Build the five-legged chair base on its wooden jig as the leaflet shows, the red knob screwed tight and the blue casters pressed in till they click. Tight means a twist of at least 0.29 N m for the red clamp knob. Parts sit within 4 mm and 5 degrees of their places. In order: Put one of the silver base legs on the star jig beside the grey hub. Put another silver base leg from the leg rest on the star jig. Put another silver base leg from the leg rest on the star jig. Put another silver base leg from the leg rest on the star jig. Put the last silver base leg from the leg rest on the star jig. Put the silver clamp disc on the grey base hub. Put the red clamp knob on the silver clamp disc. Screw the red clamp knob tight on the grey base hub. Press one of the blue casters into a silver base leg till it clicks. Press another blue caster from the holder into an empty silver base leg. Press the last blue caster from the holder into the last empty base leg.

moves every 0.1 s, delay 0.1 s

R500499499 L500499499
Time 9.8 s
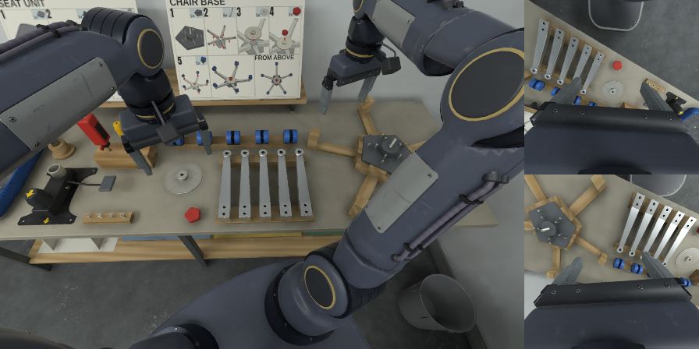C555 R547597373500600500410500457110e554531296 L455593326500600500410500457110e428529252

B502500495
B508499483
R499499499 L499500499 B516497467
B523495451
B528494440
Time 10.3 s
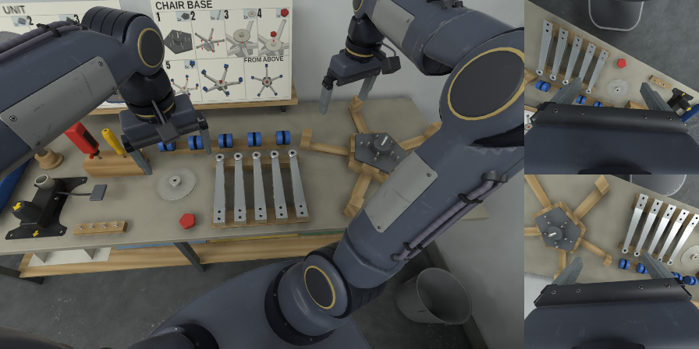C555 R547597374500600500410500457110e553531296 L454593326500600500410500457110e428529251

B532493432
B534492428
B534492427
B531493433
B525495444
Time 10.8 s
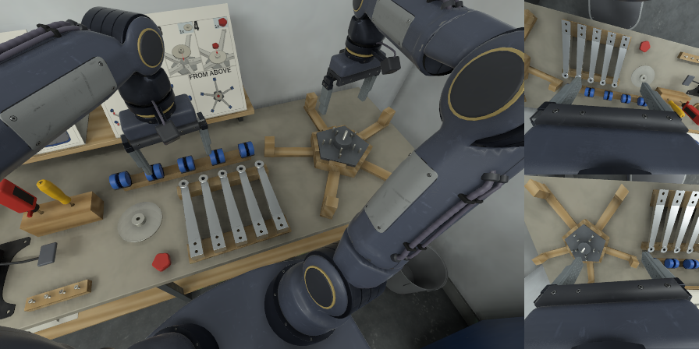C555 R547597374500600499410500457110e553531295 L454593326500600500410500457110e428529249

B519496457
B512498473
hold
hold
hold
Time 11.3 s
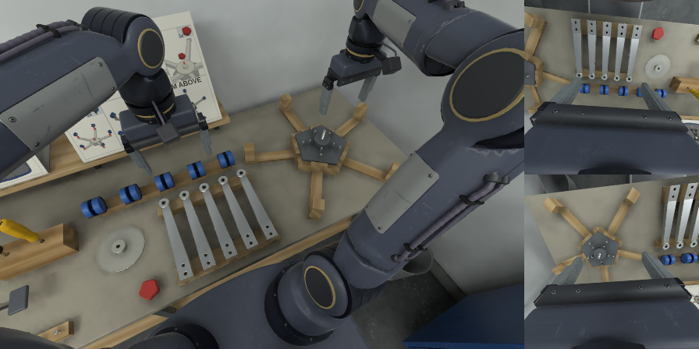C555 R547597373500600500410500457110e554531295 L455593326500600500410500457110e428529252

L500500499
hold
hold
hold
R493505494500500500460 L494500492500499500500
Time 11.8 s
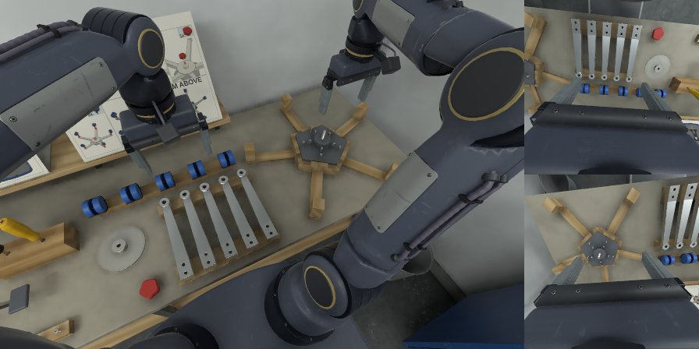C555 R547597374500600500410500457110e554531296 L455593326500600500410500457110e428529253

R485513488501500500460 L487502484500497500500
R474523480501500500460 L474503473500495500500
R466531475502500501460 L464504464500494500500
R459539471502500501465 L457506460501493500500
R457542469502500501500 L457507460500493500500
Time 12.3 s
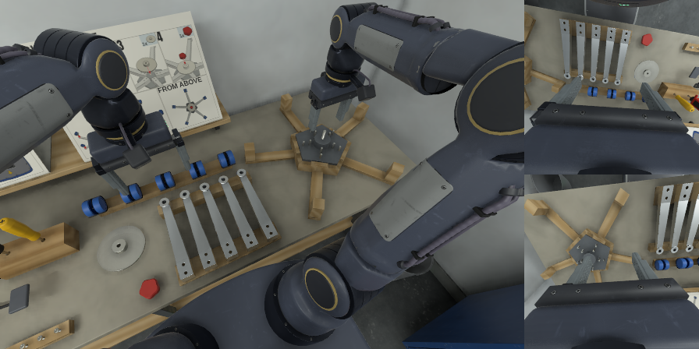C555 R535608366499600501409500457070e556530292 L443595315500600500413500451110e422528242

R458543468 L457507460500493500500
R459542468502500501500 L457507459500493500500
R459542469 L459506458500493500500
R459542471502500502500 L461505459499493500500
R459543471 L460505460499493501500
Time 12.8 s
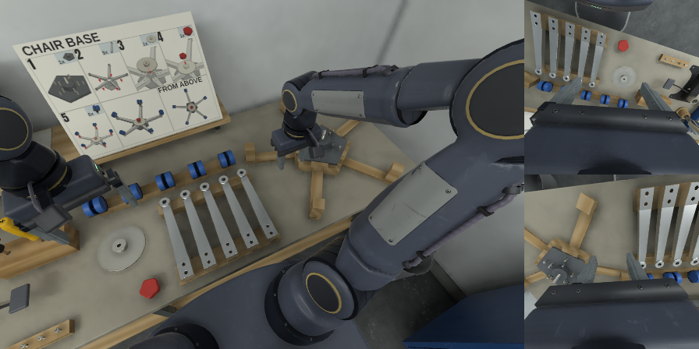C555 R514631351499600504409501458054e554530293 L421599294500600501420501440110e415531219

R461543471502500501500 L459505460499492501500
R467541475502500501500 L461505460500493500500
R474540480 L461506460500493500500
R482535486 L460506461500493501500e504513470
R489530491 L460506461499493501500
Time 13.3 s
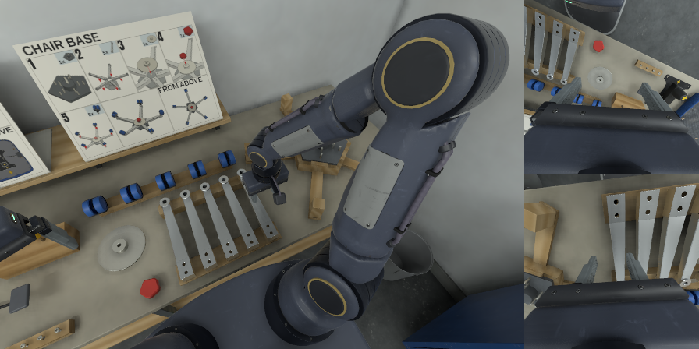C555 R497653338498600507409501458054e540532306 L400602274501600501428501430110e415537199

R494526495501500501500 L461506462499493501500
R498522497 L462507462500492500500
R500512499 L463506461500493500500
R501504499 L465504460499494501500e508507486
L471502467499495501500e505505490
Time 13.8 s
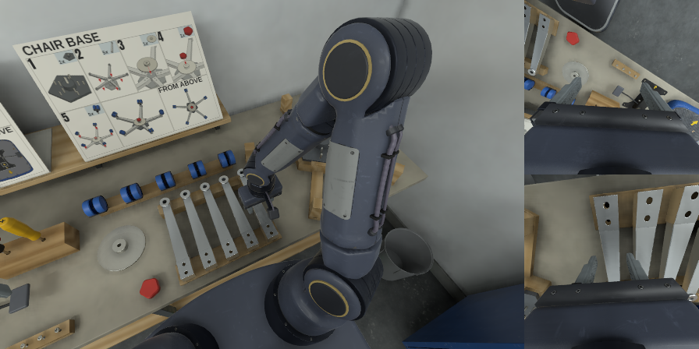C555 R494664336497600507409500458054e527535314 L380606254501600501438501422110e419542187

L481501479500496501500
L490500490
L498499497
hold
hold
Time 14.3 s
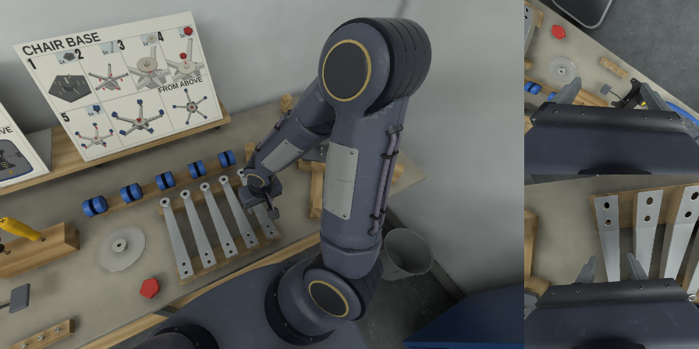C555 R494664336497600508409500458054e527535315 L373606246500600500441500419110e421543184

hold
hold
R501499500
L501499500
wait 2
R500506501499499500500
R499512503
R499519502
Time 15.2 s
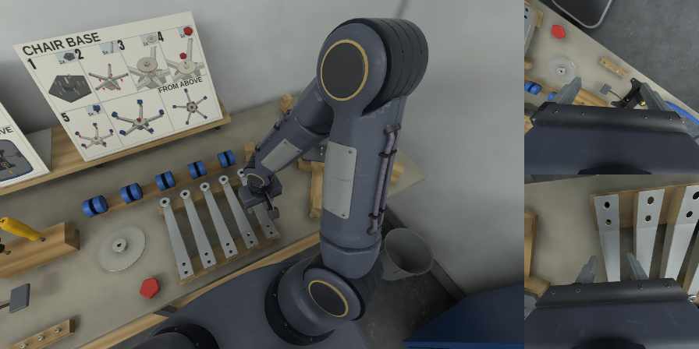C555 R494665337497600507410500457054e527536315 L373606247500600500441500419110e421543185

R499522500
R500521499
R501516500
R501509500
R501503500
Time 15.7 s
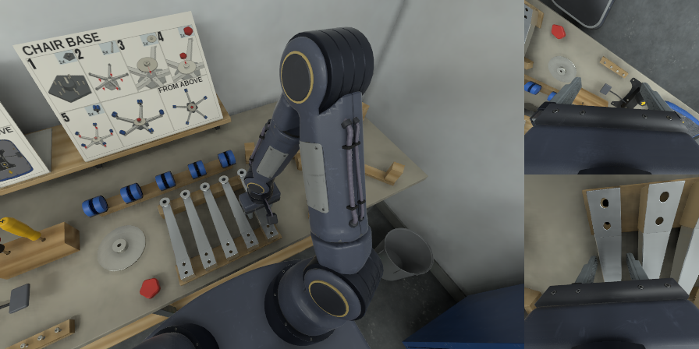C555 R494675337497600506410500457054e516541322 L373606246500600500441500419110e421543184

hold
R501500500500500500460
R501500500500500500460
R500499500500500500460
R500499499
R501499499500500501460
R501500499
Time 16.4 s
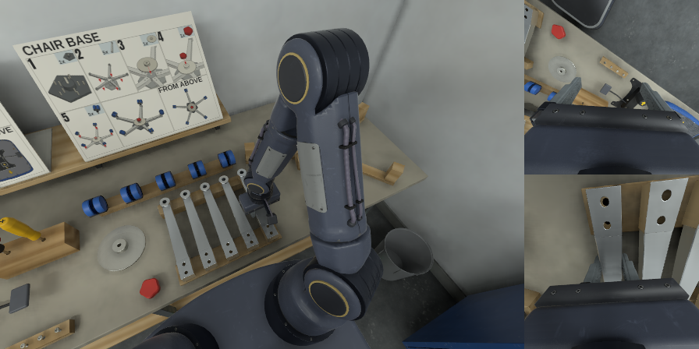C555 R494675337497600507410500457033e515542322 L373606246500600500441500419110e421543185

R501498500
R501490500
R500478501
R500462501
R499452500
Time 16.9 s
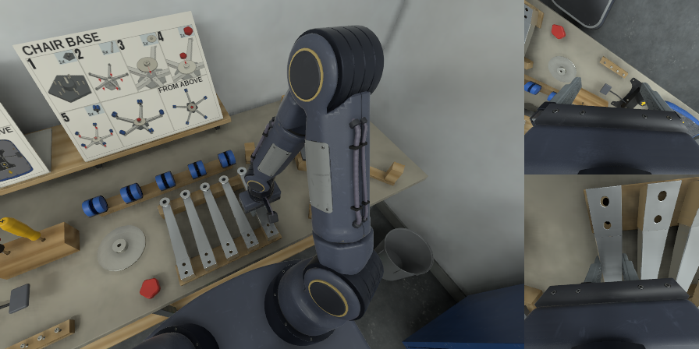C555 R494671337496600506410499457033e520539320 L373606246500600500441500419110e421543184

R499456499
R500468499
R500484500
R500494500
hold
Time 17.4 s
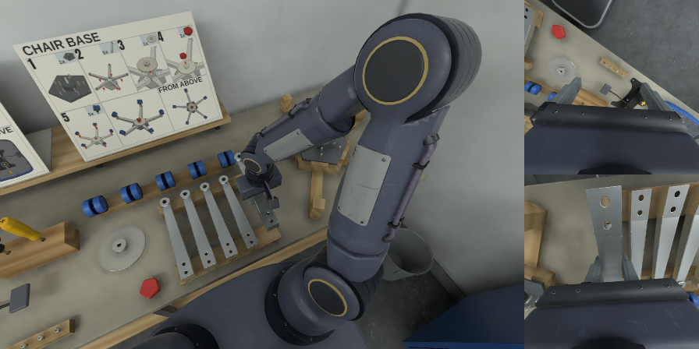C555 R493653337496600506410499457033e536532309 L373606247500600500441500419110e421543185

hold
R507492505501500500500
R514484512501501500500
R524478523500505500500
R532478532500509500500
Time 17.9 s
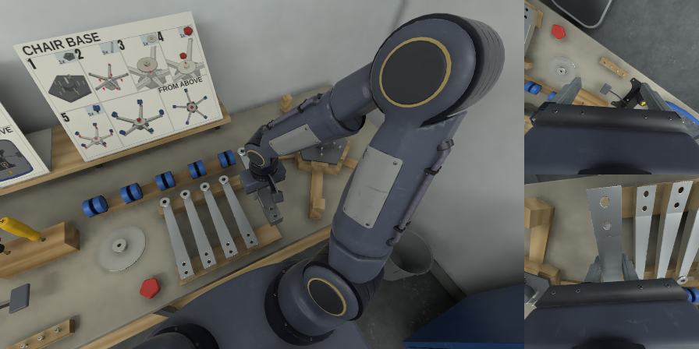C555 R497649341496600507409499458033e539532307 L373606247500600500441500419110e421543185

R539483540501513500500
R541492542501516500500
R543497544500519499500
R543499545500519499500
R543499545501519500500
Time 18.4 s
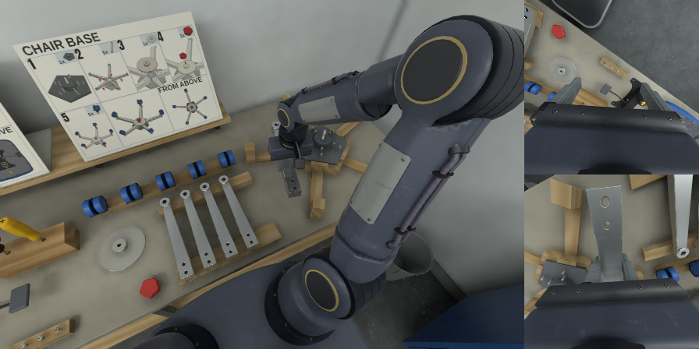C555 R517644362499600507401500484033e546533306 L373606246500600500441500419110e421543185

R543499545501519500500
R543500544501518500500
R543501545501518499500
R543500544501519499500
R543499545501519499500
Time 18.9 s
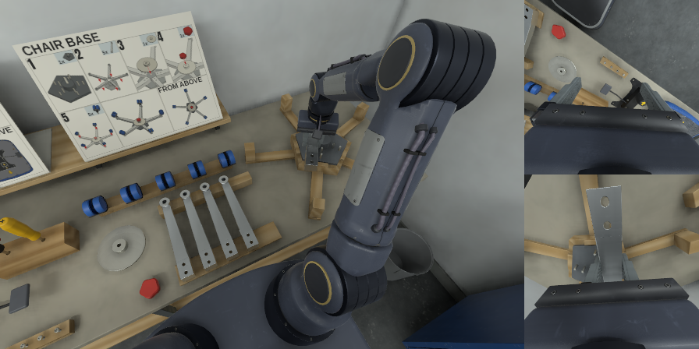C555 R539645385501600507401500517033e546538317 L373606246500600500441500419110e421543184

R542498544501519500500
R541498542501519500500
R539498543501519500500
R539498545501518499500
R539499545501519499500
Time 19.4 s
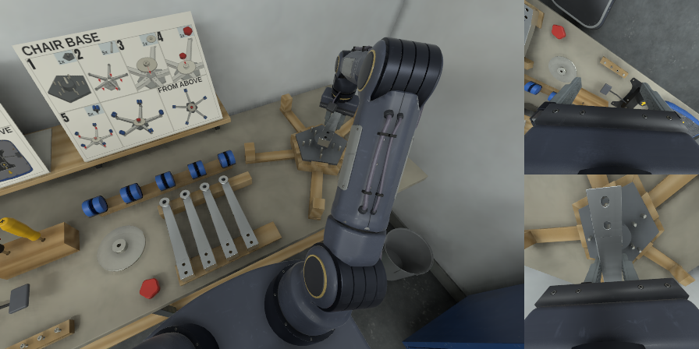C555 R560645408504600506413500549033e547550333 L373606246500600500441500419110e421543184

R539500542501518499500
R535502535502516500500
R528506527502512500500
R518513516501508499500
R508519507
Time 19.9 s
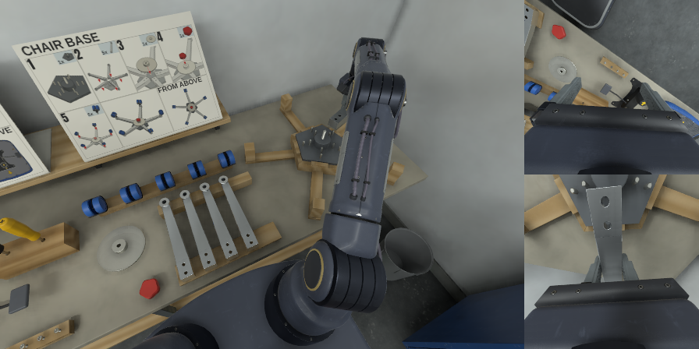C555 R577647426506600505430500571033e551572348 L373606246500600500441500419110e421543184

R502516501501501499500
R500511499
R499507499
R499507499
R500504499
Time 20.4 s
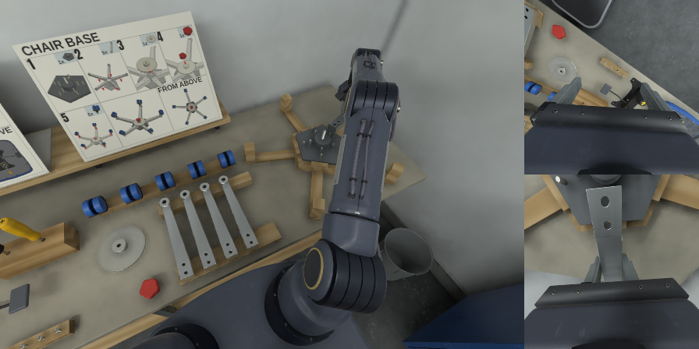C555 R578655427507600505431501573033e552578351 L373606246500600500441500419110e421543184

hold
hold
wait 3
R499497498
hold
hold
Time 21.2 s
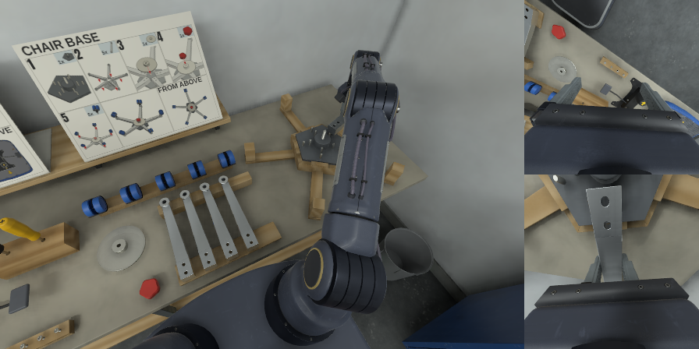C555 R578656427507600505431501573033e552578351 L373606246500600500441500419110e421543184

hold
R496496498
R493495497
R494495498
hold
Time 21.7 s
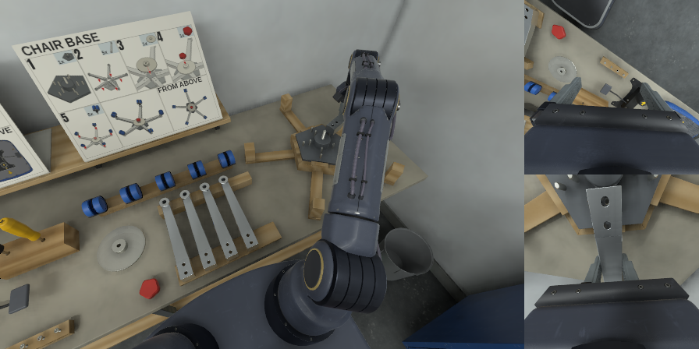C555 R576655426507600505431501573033e551576350 L373606246500600500441500419110e421543184

hold
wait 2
R500501500
R500505500
R500507500
R500508500
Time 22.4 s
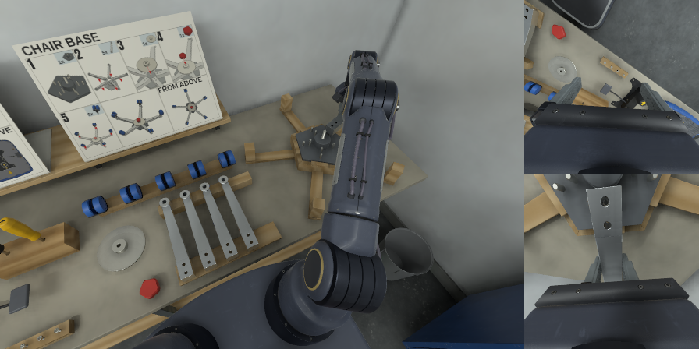C555 R576657426507600505431501572033e551577351 L373606246500600500441500419110e421543184

R499509500
R499511500
R498511500
R499511500
R499506500
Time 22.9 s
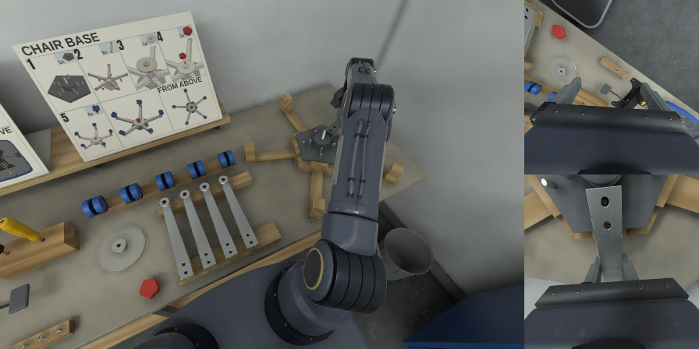C555 R576663427507600505431501572033e551580352 L373606246500600500441500419110e421543184

hold
R499499499
hold
hold
R499500499500500500521
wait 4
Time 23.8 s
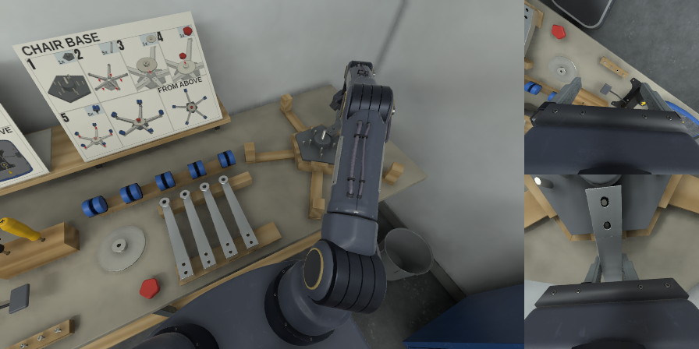C555 R576665427506600506430500572034e551581352 L373606246500600500441500419110e421543184

hold
R501497499
R500488499
R499476497
R493462491500497500500
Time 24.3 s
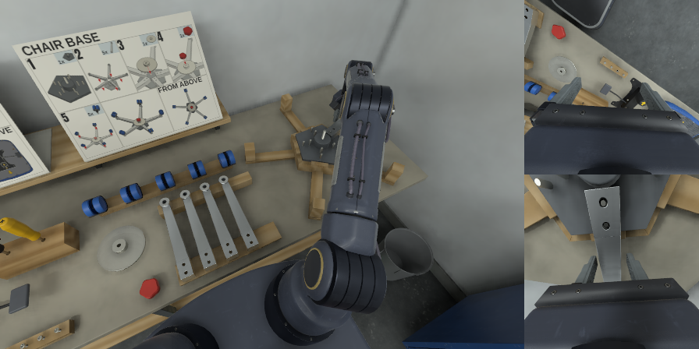C555 R576663427507600505431501572054e551580352 L373606246500600500441500419110e421543184

R486455484500494500500
R472462471500488500500
R460477458500484500500
R454489452500482500500
R453494450499480501500
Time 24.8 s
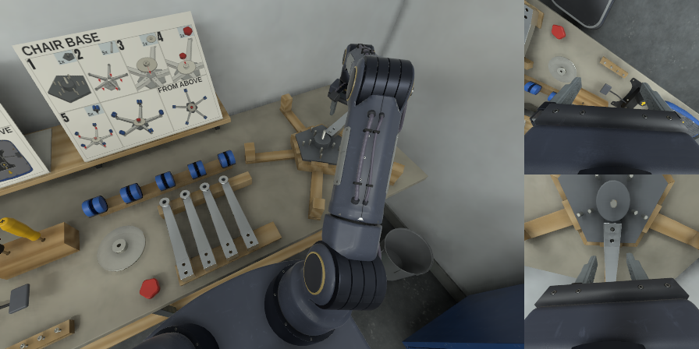C555 R565646416506600507421500561054e547559341 L373606246500600500441500419110e421543184

R453498451499480501500
R453499452499480500500
R451500451499480500500
R450501450499480500500
R447501448499480501500
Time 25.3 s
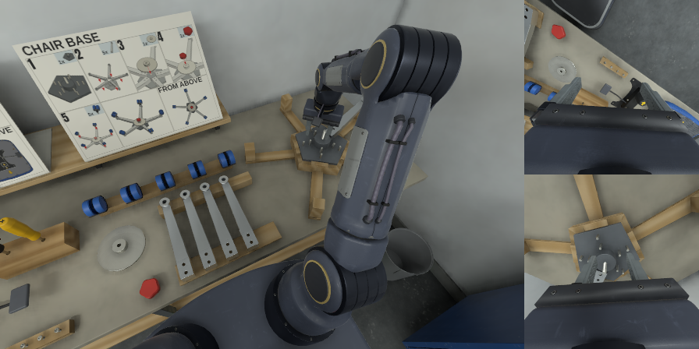C555 R540645391503600508404501529054e543541323 L373606246500600500441500419110e421543184

R448500447499480501500
R448500446500480500500
R450500446500481500500
R452502447499482501500
R454504447499483501500
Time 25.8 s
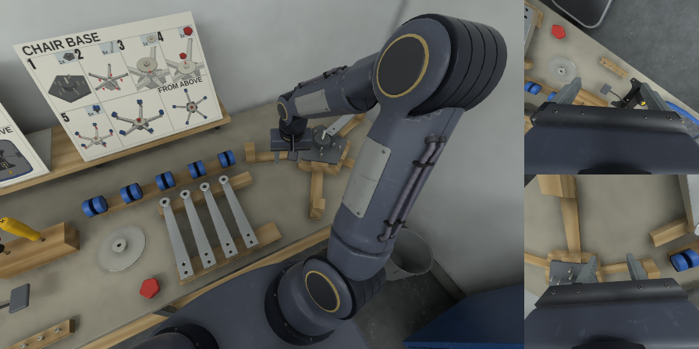C555 R513645365500600509400501494054e542533310 L373606247500600500441500419110e421543185

R454507449499484500500
R453509452499486500500
R454514456499487500500
R458517461500488501500
R468522469500491501500
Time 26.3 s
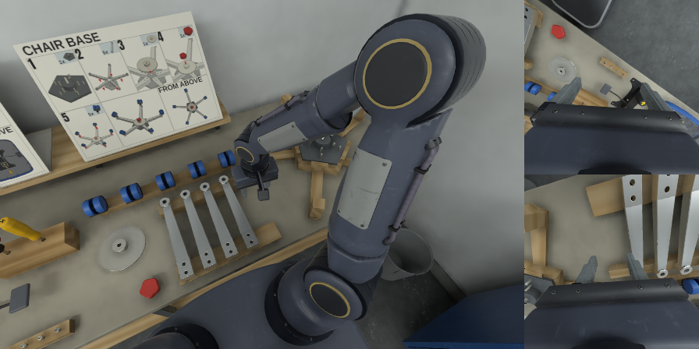C555 R489650339498600508406501467054e533532308 L373606247500600500441500419110e421543185

R481524480499495501500
R491525489499498500500
R497522495500499501500
R500515497
hold
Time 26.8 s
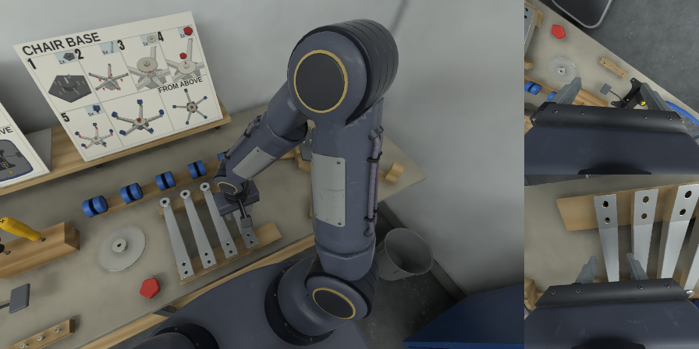C555 R479662329497600507409500458054e517535312 L373606246500600500441500419110e421543185

R501500500500500500500
hold
R501500500
R501505500
R501511501
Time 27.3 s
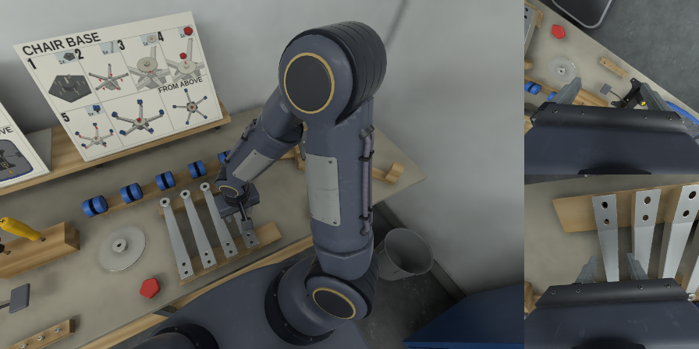C555 R479663329497600507409500458054e516536312 L373606247500600500441500419110e421543185

R501517502
R501520503500499500500
R501520502
R501517501
R501510500
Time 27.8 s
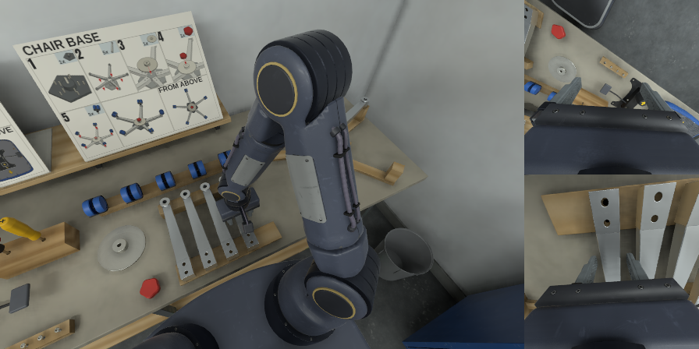C555 R479672330497600507410500457054e507540316 L373606247500600500441500419110e421543185

R501504500
hold
R501499500500500500460
R501499500500500500460
R501499500500500500460
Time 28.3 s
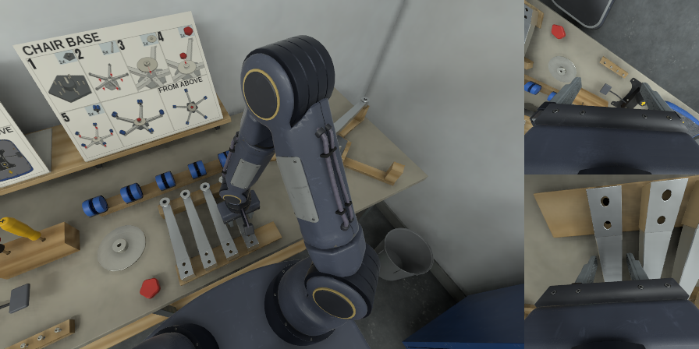C555 R479675330497600507410500457054e504542317 L373606247500600500441500419110e421543185

hold
R501500499500500500460
R501500499500500500490
R501499499500500500490
R501492499500500500490
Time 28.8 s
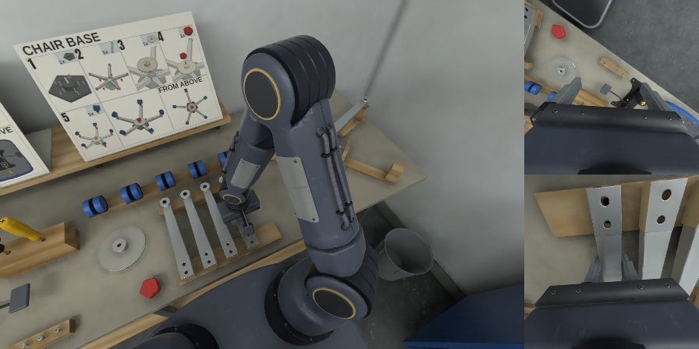C555 R479675330497600507410500457033e504542317 L373606246500600500441500419110e421543185

R500481500
R500466500
R500454499
R502455499 L502499499
R502465500
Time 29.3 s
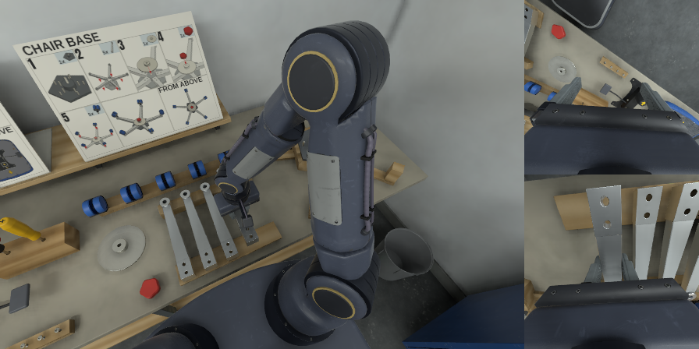C555 R479660330497600507410500457033e517536312 L373606246500600500441500419110e421543185

R502480500
hold
hold
hold
hold
hold
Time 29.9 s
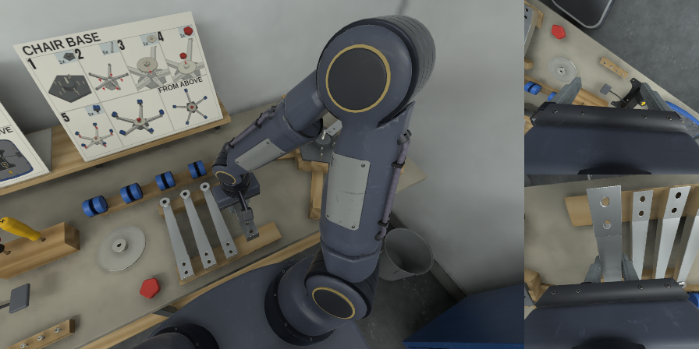C555 R479653330497600507410500457033e525532308 L373606246500600500441500419110e421543184

hold
R501500500
hold
R502499500
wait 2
R505491506
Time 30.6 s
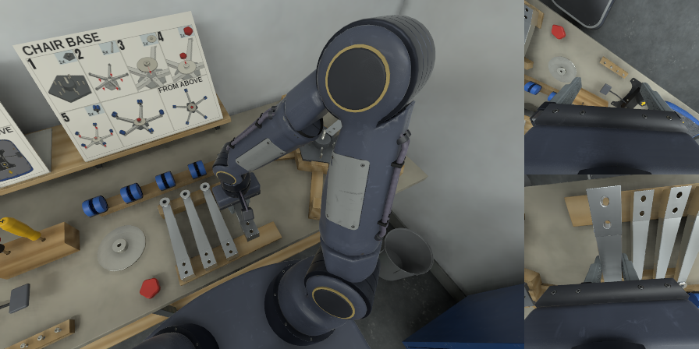C555 R480653330497600507410500457033e525532308 L373606246500600500441500419110e421543184

R510483514
R517478526
R523479537
R527485545
R528493548
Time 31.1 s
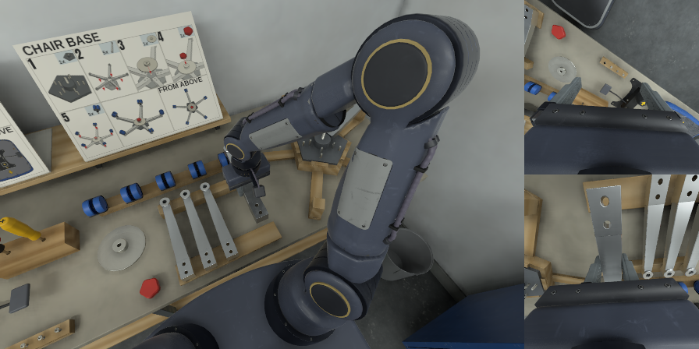C555 R487645343497600506410500457033e534532307 L373606246500600500441500419110e421543185

R528498549
R529500550
R529499549
R529498549
R530498550
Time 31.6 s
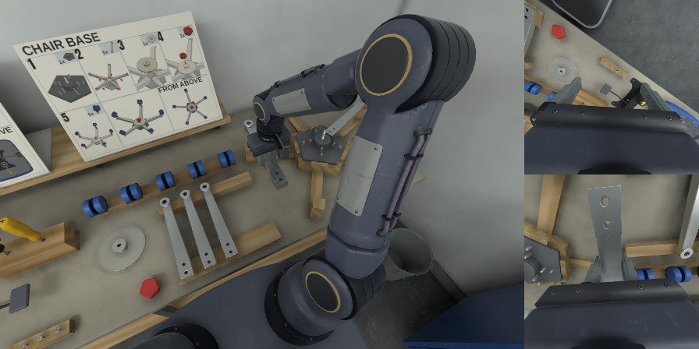C555 R502645368497600506410500457033e538535315 L373606246500600500441500419110e421543184

R529499551
R528500551
R528500552
R528498550
R529496550
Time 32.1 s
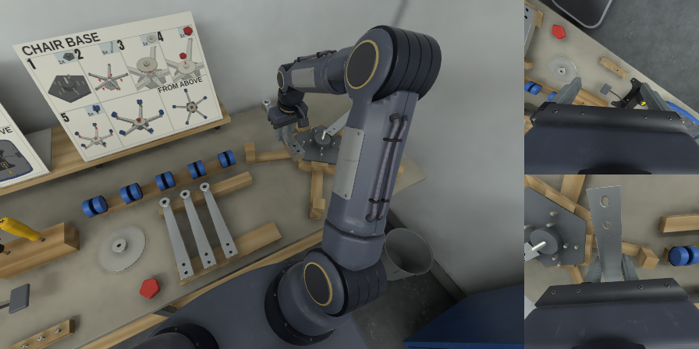C555 R516645395497600506410500457033e540544327 L373606246500600500441500419110e421543184

R528497549
R528499551
R528499550
R529499550
R525500544
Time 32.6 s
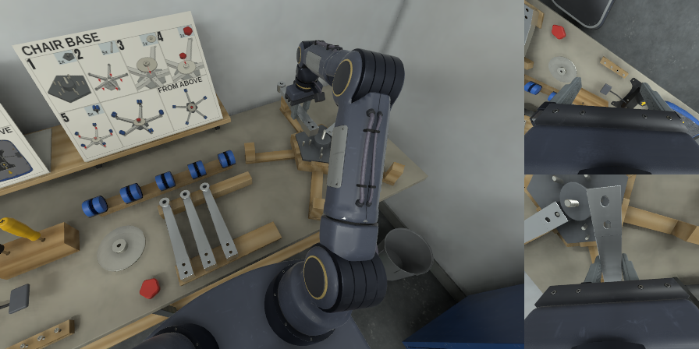C555 R531645421497600506410500457033e541559342 L373606246500600500441500419110e421543184

R518504535
R511511521
R505517509
R501515502
R500511500
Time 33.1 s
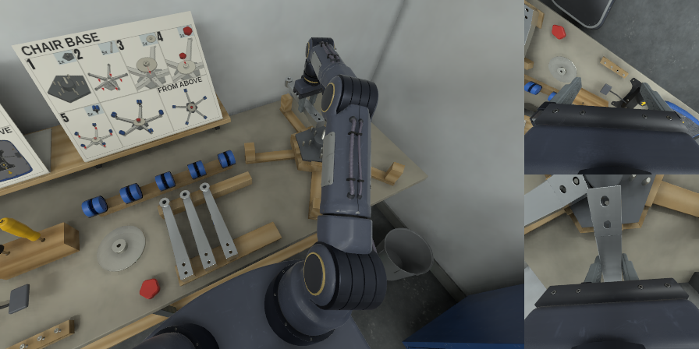C555 R538651433497600506410500457033e541577352 L373606246500600500441500419110e421543184

R500510499
R499509499
R499505499
hold
hold
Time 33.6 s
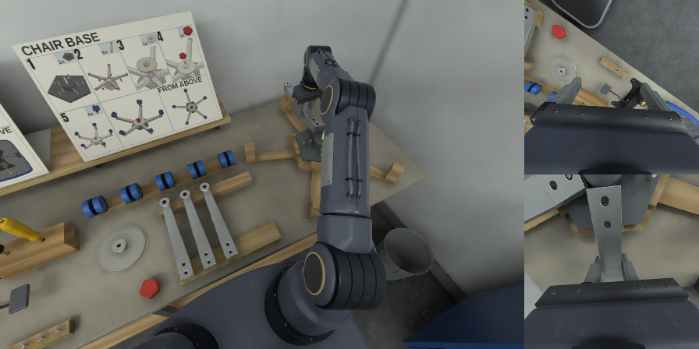C555 R537656433497600506410500457033e541579353 L373606246500600500441500419110e421543184

hold
hold
hold
R500497499
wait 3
R499503499
R499508499
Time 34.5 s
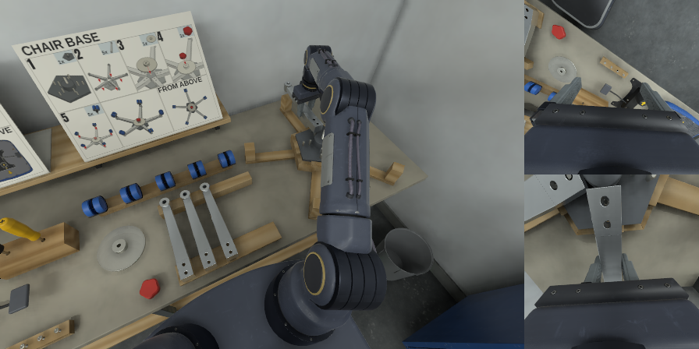C555 R537656434497600507410500457033e541579353 L373606246500600500441500419110e421543184

R499512498
R500513498
R500517498
R501518498500500501490
R501519497499500501490
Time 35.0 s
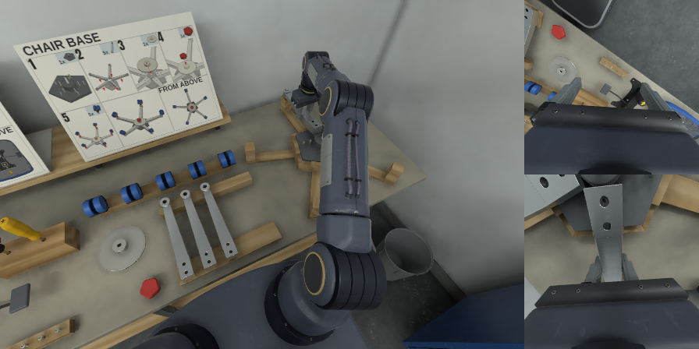C555 R537660434498600508410501457033e541581355 L373606246500600500441500419110e421543185

R501519497499499501490
R501517497
hold
R501517497498500500500
hold
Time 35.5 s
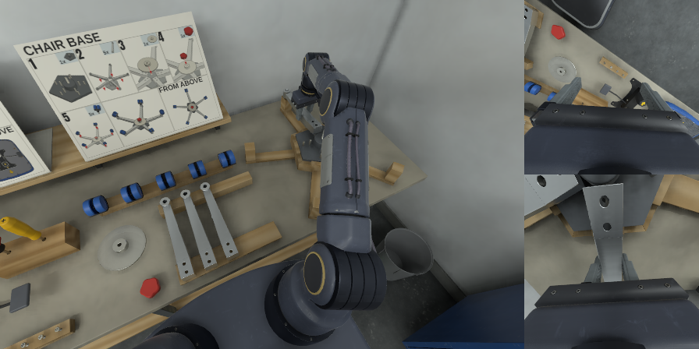C555 R537660434497600508410501456033e541581355 L373606247500600500441500419110e421543185

hold
hold
R500509497500500500500
R499501496
R499496496502500502500
R500490497504500503500
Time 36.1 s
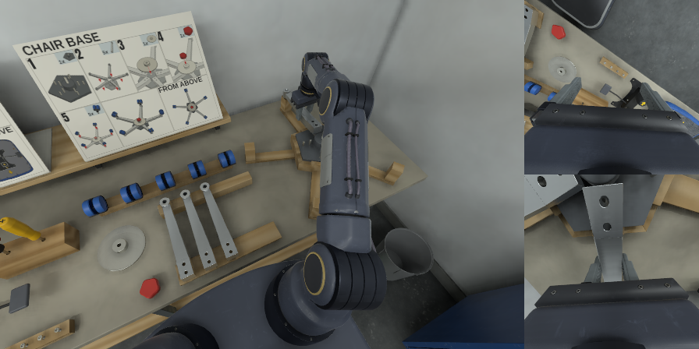C555 R537660434498600508410502457033e541580354 L373606246500600500441500419110e421543184

R501486500507500504500
R501485501508500505500
R501490500506499503500
hold
hold
